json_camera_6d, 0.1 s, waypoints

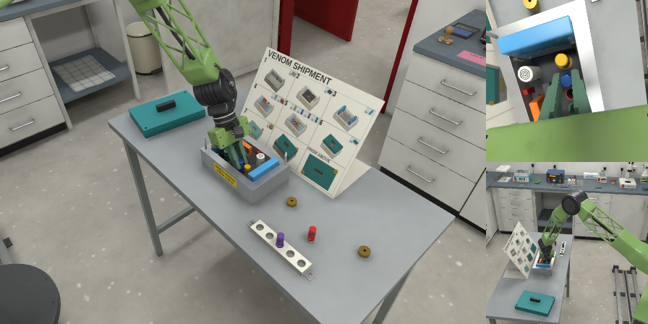R -4 16 1096, 30 88 37, -75 46 -48, 17. Base. Camera 818, -1 -73 -68
{"arm": {"position": [-0.004, 0.016, 1.096], "rotation": [0.594, 0.136, -0.793, -0.748, 0.456, -0.482], "gripper": 0.017}, "base": [0.000, 0.000, 0.000]}

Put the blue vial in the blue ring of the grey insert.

{"arm": {"position": [-0.003, 0.016, 1.096], "rotation": [0.595, 0.135, -0.792, -0.745, 0.461, -0.481], "gripper": 0.031}, "base": [0.000, -0.001, 0.000]}
